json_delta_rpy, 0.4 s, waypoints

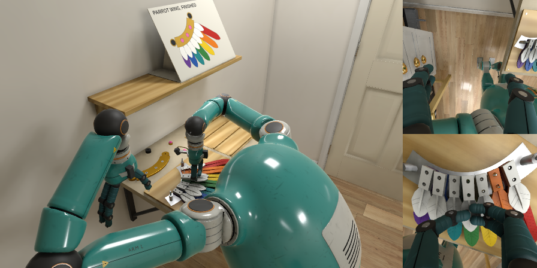R 341 -68 44, 0 2 -100, 44 -90 -1, 0, tips 0 -8 129, 12 7 131, -12 7 130. L 299 288 235, 0 0 -100, 0 -100 0, 126, tips 0 75 145, 12 -74 147, -12 -74 147. Base. Camera -172 605 774, 50 -69 -53, -82 -58 -2

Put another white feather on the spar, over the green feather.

{"right": {"position": {"x": -0.2, "y": -0.4, "z": -10.7}, "rotation": {"roll": -0.2, "pitch": 0.2, "yaw": -0.7}, "thumb": {"thumb_x": 0.0, "thumb_y": 6.2, "thumb_z": -4.2}, "index": {"index_x": 0.0, "index_y": -6.1, "index_z": -3.3}, "middle": {"middle_x": 0.0, "middle_y": -4.5, "middle_z": -2.7}}, "left": {"position": {"x": -0.3, "y": -0.5, "z": -0.3}, "rotation": {"roll": 0.1, "pitch": 0.1, "yaw": -0.1}}, "base": {"forward": 0.4, "left": 0.1, "turn_left": 0.0}}
